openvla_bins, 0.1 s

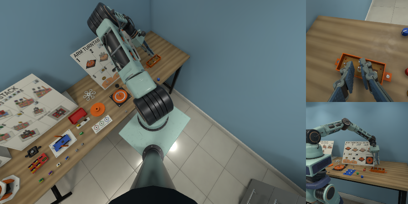R -13 -401 849, 63 41 66, -23 91 -35, 16. Base. Camera 734, 0 -36 -93

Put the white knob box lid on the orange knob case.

123 135 124 128 128 122 102 128 128 128
